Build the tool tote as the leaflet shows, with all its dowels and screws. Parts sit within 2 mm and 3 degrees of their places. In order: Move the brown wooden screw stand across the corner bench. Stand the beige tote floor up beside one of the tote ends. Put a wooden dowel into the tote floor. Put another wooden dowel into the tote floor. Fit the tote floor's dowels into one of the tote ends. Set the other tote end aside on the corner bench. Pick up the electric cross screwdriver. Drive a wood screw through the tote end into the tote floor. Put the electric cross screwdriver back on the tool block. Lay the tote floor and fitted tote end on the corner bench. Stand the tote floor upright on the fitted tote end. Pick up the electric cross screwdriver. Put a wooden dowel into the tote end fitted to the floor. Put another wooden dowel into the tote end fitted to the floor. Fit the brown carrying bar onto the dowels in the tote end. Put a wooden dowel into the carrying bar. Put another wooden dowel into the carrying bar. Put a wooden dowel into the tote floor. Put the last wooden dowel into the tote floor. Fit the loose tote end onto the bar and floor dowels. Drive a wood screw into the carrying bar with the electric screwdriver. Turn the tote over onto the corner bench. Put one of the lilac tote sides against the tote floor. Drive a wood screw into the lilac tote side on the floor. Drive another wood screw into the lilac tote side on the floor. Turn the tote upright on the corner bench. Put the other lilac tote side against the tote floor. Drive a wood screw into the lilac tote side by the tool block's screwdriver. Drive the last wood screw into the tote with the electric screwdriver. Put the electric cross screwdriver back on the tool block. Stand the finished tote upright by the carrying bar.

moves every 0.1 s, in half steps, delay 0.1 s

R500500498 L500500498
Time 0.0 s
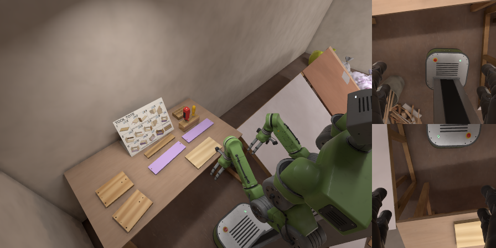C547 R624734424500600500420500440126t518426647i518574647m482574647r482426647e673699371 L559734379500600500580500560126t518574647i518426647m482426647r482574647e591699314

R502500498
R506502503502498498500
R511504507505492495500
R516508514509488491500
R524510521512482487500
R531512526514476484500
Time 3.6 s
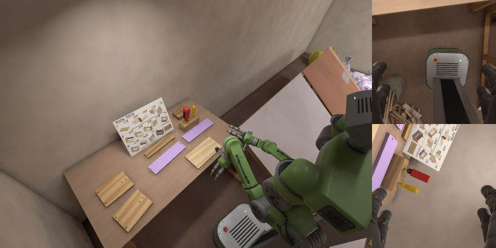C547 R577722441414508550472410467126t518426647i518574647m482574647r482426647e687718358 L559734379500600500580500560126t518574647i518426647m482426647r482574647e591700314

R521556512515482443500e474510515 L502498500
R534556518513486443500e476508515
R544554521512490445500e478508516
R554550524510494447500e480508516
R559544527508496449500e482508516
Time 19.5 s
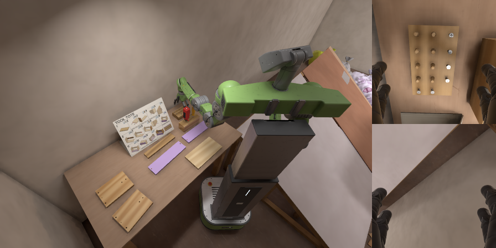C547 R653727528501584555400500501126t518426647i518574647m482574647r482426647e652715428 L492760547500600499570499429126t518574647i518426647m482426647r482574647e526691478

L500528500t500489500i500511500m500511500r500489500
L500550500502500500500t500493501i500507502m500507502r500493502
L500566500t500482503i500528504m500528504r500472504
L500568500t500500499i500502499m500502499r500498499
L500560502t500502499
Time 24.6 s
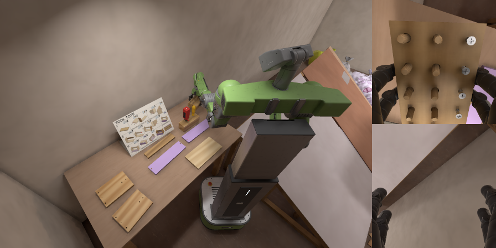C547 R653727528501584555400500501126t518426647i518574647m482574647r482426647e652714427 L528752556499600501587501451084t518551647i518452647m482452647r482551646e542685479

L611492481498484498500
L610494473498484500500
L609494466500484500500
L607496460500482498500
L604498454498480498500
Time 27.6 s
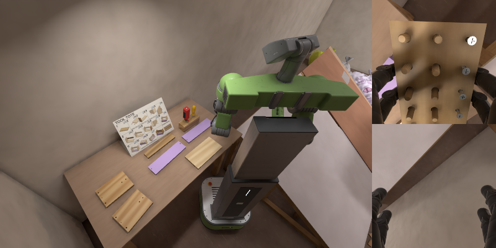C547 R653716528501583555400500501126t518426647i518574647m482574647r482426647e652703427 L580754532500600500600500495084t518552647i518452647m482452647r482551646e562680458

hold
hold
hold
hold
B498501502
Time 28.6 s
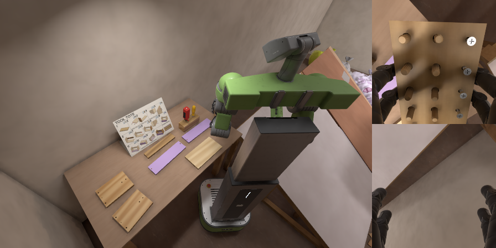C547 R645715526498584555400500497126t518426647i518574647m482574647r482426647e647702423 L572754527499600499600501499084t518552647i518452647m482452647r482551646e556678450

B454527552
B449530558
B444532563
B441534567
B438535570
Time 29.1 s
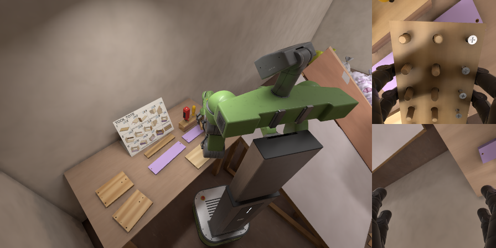C547 R613715508489584554402500480126t518426647i518574647m482574647r482426647e631702406 L540753497500600499599500516084t518552647i518452647m482452647r482551646e536678416

B436536571
B436536571
B438535570
B440534568
B443532564
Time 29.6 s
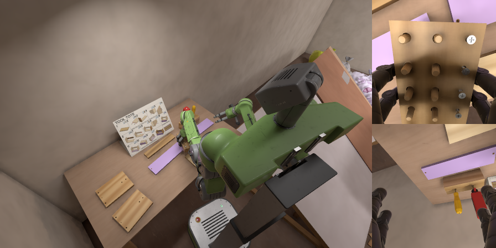C547 R571715473476584550410501456126t518426647i518574647m482574647r482426647e614702379 L504753444500600500592500540084t518552647i518452647m482452647r482551646e520678365

B448530558
B454527552
B460524546
B468520538
B476515528
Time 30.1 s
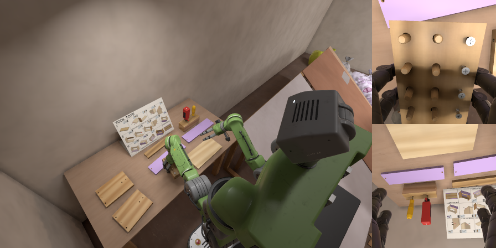C547 R542715433466583543422501437126t518426647i518574647m482574647r482426647e606702355 L483753390500600500580500560084t518552647i518452647m482452647r482551646e517678322

B484510519
B491505510
hold
hold
hold
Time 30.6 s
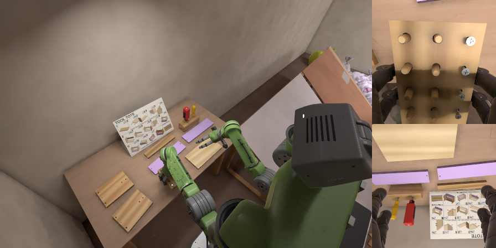C547 R536715422463583541426500432126t518426647i518574647m482574647r482426647e604702348 L480753375500600500576500565084t518552647i518452647m482452647r482551646e517678309

hold
hold
L497504494
Re498498502 L491518495500496500500e494520503
L480540496500494500500
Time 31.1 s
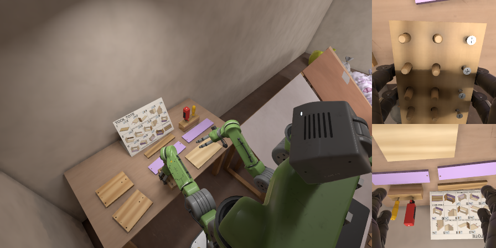C547 R536715422463583541426500432126t518426647i518574647m482574647r482426647e605702348 L480754375500600500576500565084t518552647i518452647m482452647r482551646e517678309

L472558495502492500500
L470570495502492500500
L473572493502492500500
L481564494502494500500
L489554495
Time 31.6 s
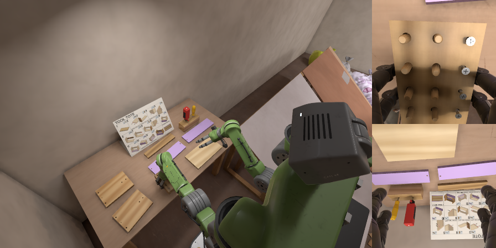C547 R536715422463584541426500432126t518426647i518574647m482574647r482426647e605702348 L473769374501600500572500570084t518552647i518452647m482452647r482551646e513686312

L496538498
L500524498
L502512498
L500506498
L500500498
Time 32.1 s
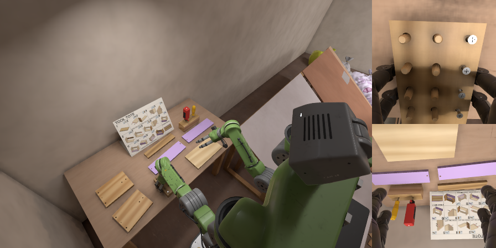C547 R536715422463584541426500432126t518426647i518574647m482574647r482426647e605702348 L472779374501600500571499571084t518552647i518452647m482452647r482551646e511689314

hold
hold
R502506500498506500500 L500498498t500487500i500524498m500524498r500475498
R502516504494516501500 Lt500501500i500500501m500500501r500500501
R501530510488530501500 Li500499500m500499500r500501500
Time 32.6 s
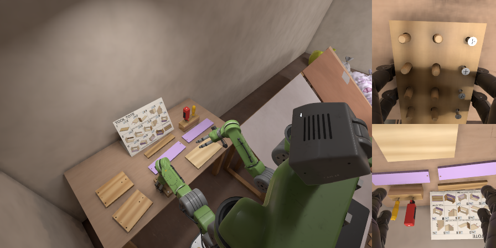C547 R536715422464584541425500433126t518426647i518574647m482574647r482426647e605702348 L471780374500600500571499570084t518552647i518452647m482452647r482551646e511690313

R502542516482540500500 Lt500501500i500499500m500499500r500501500
R504552521478548499500 Lt500501500i500499500m500499500r500501500
R505558523478554501500 L502494498t500502500i500498500m500498500r500502500
R503560523478556501500 L502482498t500508500i500490500m500490500r500508500
R503560523476558501500 L502470498r500509500
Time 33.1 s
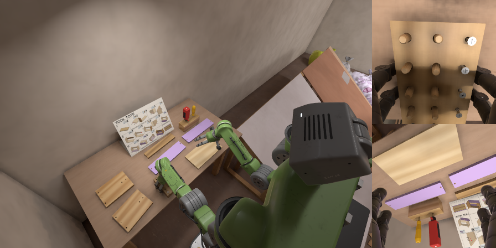C547 R537727427478590537407491466126t518426647i518574647m482574647r482426647e600701352 L471780374500600500571500570090t518555647i518449647m482449647r482554647e511689313

R503558523476556501500 L500460498t500505499r500505499
R503560523476556499500 L500456498r500501499
R505560525478556499500 L500460498r500499500
R505560527478558501500 L502474498
R505560527478556501500 L502486498
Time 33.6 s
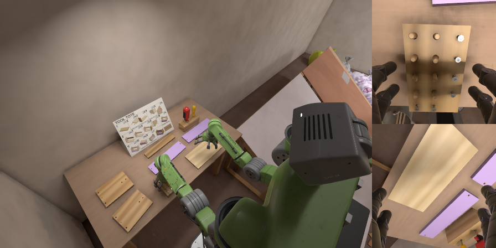C547 R538744434494597524402490518126t518426647i518574647m482574647r482426647e592698362 L471771374500600501571499570106t518561646i518440647m482440647r482561646e512686312

R505560525476556501500
R505556523478552501500
R506548521482546502500
R504536515488534501500
R503522508492522501500
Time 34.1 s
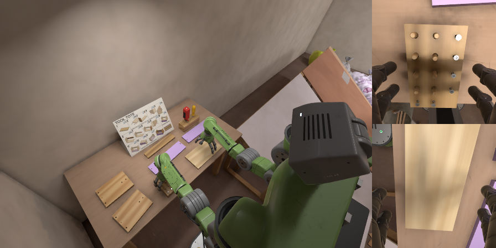C547 R539759440501600504422498563126t518426647i518574647m482574647r482426647e585696375 L471769374500600500571499570106t518561646i518440647m482439647r482561647e513685311

R502508500496510502500
hold
L500498498
R500498498502500500500
hold
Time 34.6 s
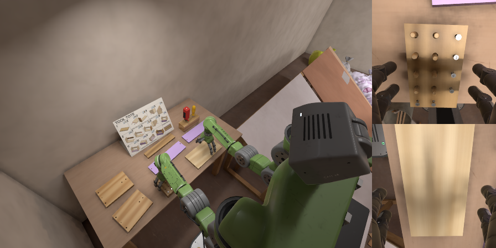C547 R540762441501600500429501571126t518426647i518574647m482574647r482426647e584695378 L471769374500600500571499570106t518561646i518440647m482439647r482561647e513685311

hold
hold
Rt500495498i500505498m500505498r500495498
Rt500486492i500514493m500514493r500486493
Rt500478485i500523486m500523486r500477486
Rt500478483i500524484m500524484r500476484
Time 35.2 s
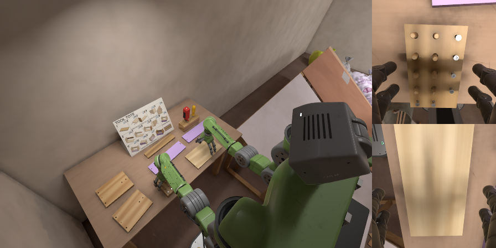C547 R540762441501600500429500571126t518421644i518578645m482578645r482422645e584695377 L471769374500600500571499570106t518561646i518440647m482439647r482561647e512685312

hold
hold
Ri500503497m500503497r500497497
hold
R500500498t500503502i500497502m500497502r500503502
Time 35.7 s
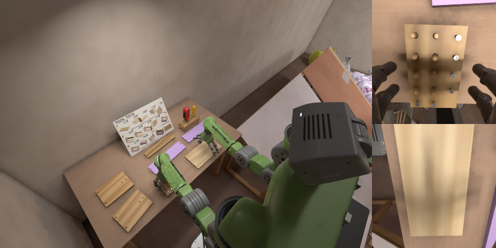C547 R540762441501600500429500571126t518399628i518602629m482602629r482398629e584695377 L471769374500600500571499570106t518561646i518440647m482439647r482561647e512685312

R500512500t500508506i500491505m500491505r500509505
R500528500t500512509i500487508m500487508r500513508
R500550500500500502500t500511509i500488508m500488508r500512508
R500566502t500509506i500489507m500489507r500511507
R498568500t500499500i500497502m500498502r500502502
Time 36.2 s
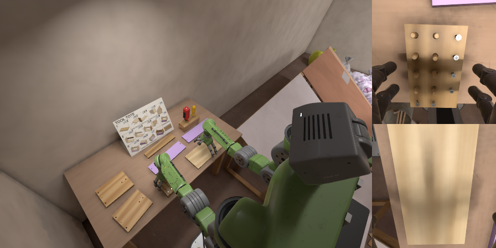C547 R539770442500600500429500571126t518411637i518589637m482589637r482411637e583697378 L471769374500600500571499570106t518561646i518440647m482439647r482561647e512685312

R498560500t500501501i500495503m500495503r500505503
R500544498t500513506i500477509m500476509r500524509
R500526498t500502501i500501499m500500499r500500499
R500510498
Rt500493497i500513494m500513494r500490495
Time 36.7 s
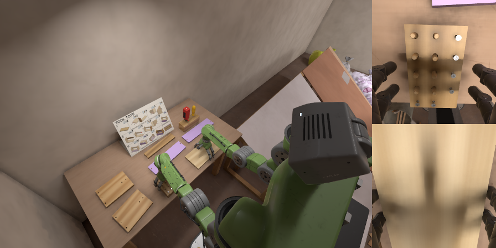C547 R539782442500600500429500571126t518420642i518576644m482576644r482422643e582700380 L471769374500600500571499570106t518561646i518440647m482439647r482561647e513685311

Ri500506497m500506497
Rr500498499
Rt500505504i500496503m500497502r500502502
Rt500511507i500491506m500492506r500508506
Rt500513507i500487507m500489507r500512507
Rt500512505i500487506m500488507r500514507
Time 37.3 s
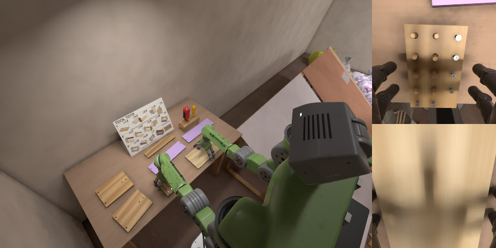C547 R539783442500600500429500571126t518418642i518585641m482585640r482414640e582700380 L471769374500600500571499570106t518561646i518440647m482439647r482561647e512685312

Rt500497498i500488504m500487504r500514504
Rt500496498i500500501m500498501r500501501
Rt500506502i500487505m500486505r500513505
Rt500518505i500472507m500471507r500529508
Rt500524507i500461507m500460507r500542509
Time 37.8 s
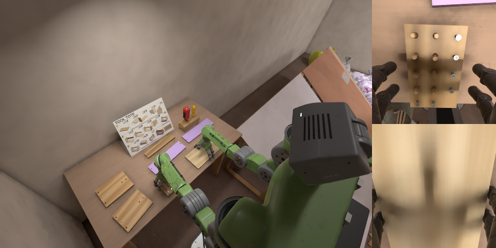C547 R539782442500600500429500571126t518420643i518577645m482576645r482421644e582700380 L471769374500600500571499570106t518561646i518440647m482439647r482561647e512685312

Rr500541508
Rt500522506
Ri500464506r500540508
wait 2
R502490498 L507490491500498500500
R500478496 L514478480502496500500
R497456490502496498500e500492500 L523460462504494502500e532516451
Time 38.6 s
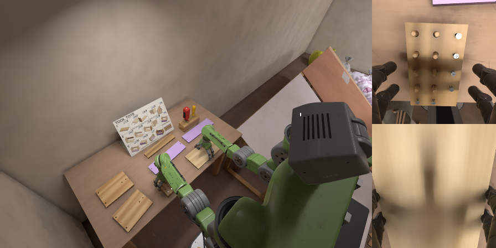C547 R539782442500600500429500571126t518423644i518574646m482574646r482422644e582700380 L472768373500600500570499571106t518561646i518440647m482439647r482561647e513685311

R492436479507490495500e501494478 L531444445504492502500e542514434
R487424460513480489500e503500458 L536436430504490502500e549510423
R480426443520472486500 L538434420506488503500e552512419
R474432430524466483500 L536440414505484505500e556520414
R471434424526462483500 L535446411507482505500e556522414
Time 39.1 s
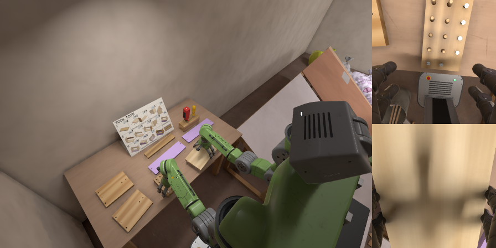C547 R536766433507599511419499558126t518423644i518574646m482574646r482422644e584700371 L480753358496600506564498577106t518561646i518440647m482439647r482561647e525688293

R471434424526462483500 L535454411507480505500
R473434424528462485500 L531462407507478505500
R475434425530462487500 L525472404509476507500
R477436423529462489500 L521488404509476507500
R477436425531462492500 L512506415509476507500
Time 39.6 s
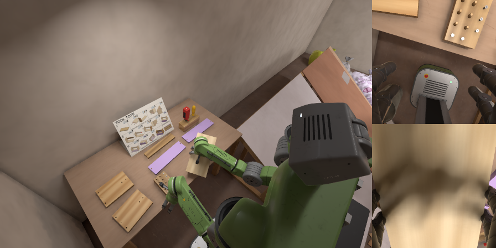C547 R530751416511592537405499531126t518423644i518574646m482574646r482422644e590701355 L487743337489599513550494586106t518561646i518440647m482439647r482561647e542688269

R477438425531462494500 L502522434507478505500
R476438427530462498500 L495528457505484505500
R478440427530462500500 L493524475
R480444431530464502500 L497514490500496502500
R483450438528468503500
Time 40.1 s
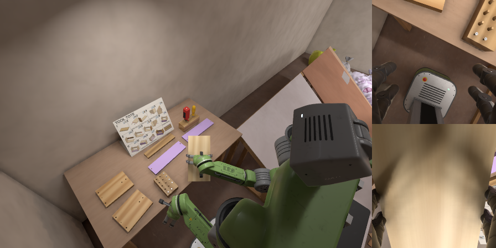C547 R523734396495576565400499493126t518423644i518574646m482574646r482422644e600701348 L487748322483597517536490593106t518561646i518440647m482439647r482561647e554696260

R487462454520476502500
R491474471512484501500
R496486485
R500494496502498500500
hold
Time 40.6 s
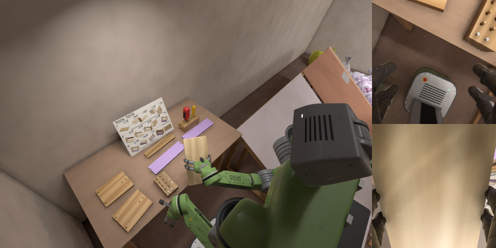C547 R520726387483567572403500477126t519423644i518574646m482574646r482422644e605702347 L487748322482597517536491593106t518561646i518440647m482439647r482561647e554696260

hold
R502498498
hold
hold
L502500500
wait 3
R502496498
R502492498 L500494500
R502490498e500492500 L500492500e500500500
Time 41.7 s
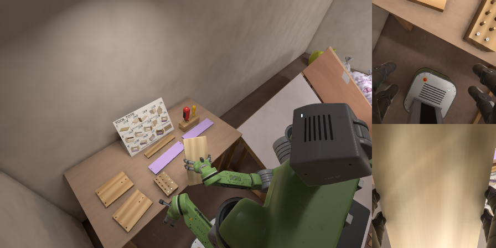C547 R520727387483567572403500477126t519423644i518574646m482574646r482422644e606702347 L487748322482597517536491593106t518561646i518440647m482439647r482561647e554696259

hold
hold
L502500498
hold
hold
B501500501
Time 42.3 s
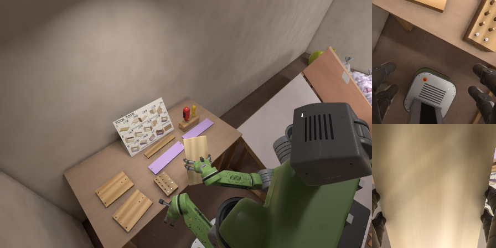C547 R520726387483567572403500477126t519423644i518574646m482574646r482422644e606701347 L487747322482597517536490593106t518561646i518440647m482439647r482561647e554696260

B507499507
B516497518
B527495531
B537495541
B546494550
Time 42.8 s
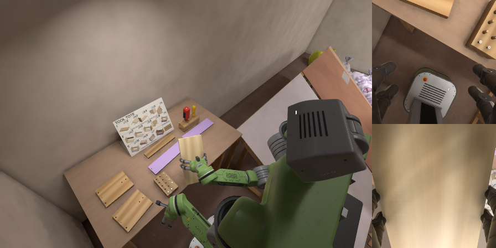C547 R511725388478566571404500471126t519423644i518574646m482574646r482422644e600701353 L482747322481597516530490595106t518561646i518440647m482439647r482561647e553696263

B552493558
B557493564
B561493568
L500500496502500500500 B563493570
B562493569
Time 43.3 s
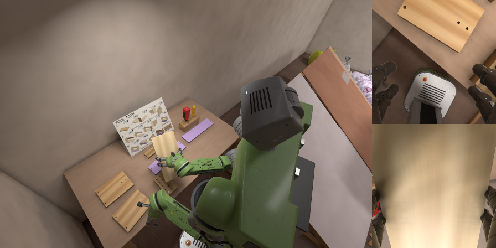C547 R473726393463567565413500450126t519423644i518574646m482574646r482422644e570701375 L459747321478597511508491599106t518561646i518440647m482439647r482561647e543696278

B559493566
B555493561
B549494555
B541495547
B532495537
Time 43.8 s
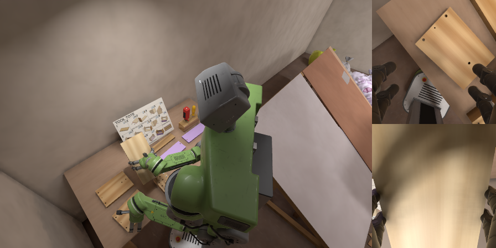C547 R435726388450567555426500433126t519423644i518574646m482574646r482423644e533701392 L438747315476597507486490599106t518561646i518440647m482439647r482561647e529696291

B523496525
B512498513
hold
hold
hold
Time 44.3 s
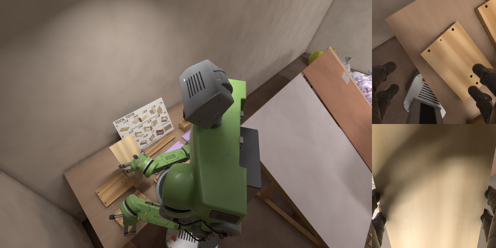C547 R425726384447567552431500428126t519423644i518574646m482574646r482422644e520701396 L432747312476597505480490597106t518561646i518440647m482439647r482561647e524696295

hold
hold
hold
hold
L502498500
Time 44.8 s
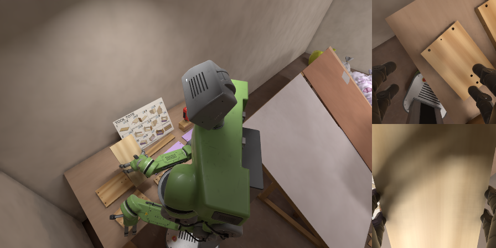C547 R425726384447567552431500428126t519423644i518574646m482574646r482422644e520701396 L432747311476597505480490597106t518561646i518440647m482439647r482561647e523696295

hold
hold
R500488498494502499500
R493478495486506498500
R485466490474512497500
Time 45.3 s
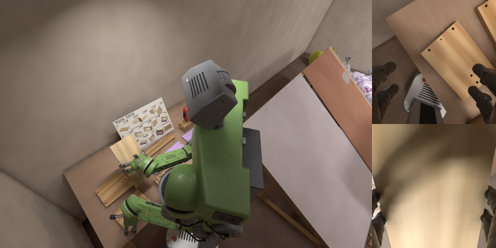C547 R425725384447568550430498429126t519423644i518574646m482574646r482422644e519701396 L433747311475597505480490597106t518561646i518440647m482439647r482561647e523696295

R479458488464516496500
R476456485456520495500
R474462485454524495500
R474468485453526492500e450474484
R474476485453528490500e445478488
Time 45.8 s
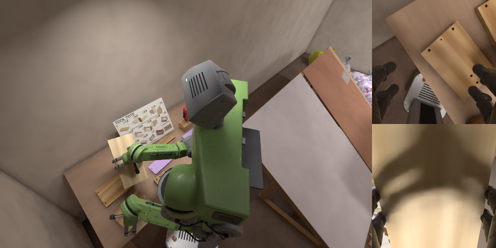C547 R419716380458585532418480446126t518422644i518574646m482574646r482422644e510695391 L433747311475597505480490597106t518561646i518440647m482439647r482561647e523696295

R474480485455530489500e445480491
R476484485457532489500e446480496
R476486485459532487500e452474500 Le500502500
R477488487459534485500
R477488487459534485500e453474507
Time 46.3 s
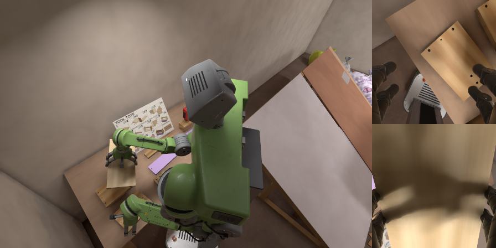C547 R412713375473596505405475481126t518422644i518574646m482574646r482422644e497689389 L432747311475597505480490597106t518561646i518440647m482439647r482561647e523696295

R477490487462536483500
R478492485464536482500
R478492485464536482500e466476512
R479494488464536482500e464486512
R479494488466538480500e468482514 Le500500500
